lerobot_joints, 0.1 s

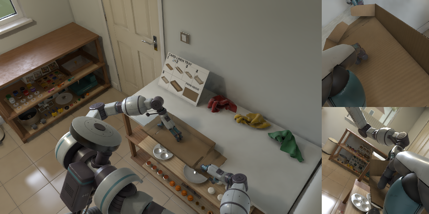R joints 97 76 -80 97 154 -64 -97, 613 -328 794, 0 51 -86, 0 86 51, 26, tips 24 26 133, 25 91 135, 8 54 93. L joints 94 43 -59 103 93 -72 -40, 694 78 797, 1 -1 -100, 1 100 -1, 119, tips 21 45 130, 30 -159 130, 6 -161 131. Torso joints 306. Base. Camera -144 -809 2293, 47 53 -71, 71 -70 -6
{"right_j1.pos": 97.2, "right_j2.pos": 75.9, "right_j3.pos": -79.6, "right_j4.pos": 97.3, "right_j5.pos": 153.6, "right_j6.pos": -64.4, "right_j7.pos": -97.1, "right_grip.pos": 22, "right_thumb_x.pos": 24.0, "right_thumb_y.pos": 25.7, "right_thumb_z.pos": 133.1, "right_index_x.pos": 24.7, "right_index_y.pos": 90.6, "right_index_z.pos": 134.7, "right_middle_x.pos": 8.3, "right_middle_y.pos": 54.2, "right_middle_z.pos": 93.0, "left_j1.pos": 93.6, "left_j2.pos": 43.1, "left_j3.pos": -59.4, "left_j4.pos": 103.1, "left_j5.pos": 93.1, "left_j6.pos": -72.3, "left_j7.pos": -40.0, "left_grip.pos": 100, "left_thumb_x.pos": 21.3, "left_thumb_y.pos": 44.5, "left_thumb_z.pos": 129.8, "left_index_x.pos": 30.3, "left_index_y.pos": -159.5, "left_index_z.pos": 130.4, "left_middle_x.pos": 5.6, "left_middle_y.pos": -160.8, "left_middle_z.pos": 131.1, "t1.pos": 305.8, "forward.pos": 0.0, "left.pos": 0.0, "turn_left.pos": 0.0}

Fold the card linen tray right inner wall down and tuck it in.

{"right_j1.pos": 97.2, "right_j2.pos": 75.4, "right_j3.pos": -79.3, "right_j4.pos": 97.9, "right_j5.pos": 153.2, "right_j6.pos": -63.5, "right_j7.pos": -96.3, "right_grip.pos": 22, "right_thumb_x.pos": 24.1, "right_thumb_y.pos": 25.6, "right_thumb_z.pos": 133.1, "right_index_x.pos": 24.2, "right_index_y.pos": 90.7, "right_index_z.pos": 134.7, "right_middle_x.pos": 8.3, "right_middle_y.pos": 54.2, "right_middle_z.pos": 93.1, "left_j1.pos": 93.7, "left_j2.pos": 42.4, "left_j3.pos": -60.7, "left_j4.pos": 102.2, "left_j5.pos": 92.2, "left_j6.pos": -73.4, "left_j7.pos": -40.3, "left_grip.pos": 100, "left_thumb_x.pos": 21.9, "left_thumb_y.pos": 41.6, "left_thumb_z.pos": 131.5, "left_index_x.pos": 29.9, "left_index_y.pos": -159.4, "left_index_z.pos": 130.1, "left_middle_x.pos": 8.6, "left_middle_y.pos": -152.8, "left_middle_z.pos": 136.1, "t1.pos": 305.3, "forward.pos": 0.0, "left.pos": 0.0, "turn_left.pos": 0.0}
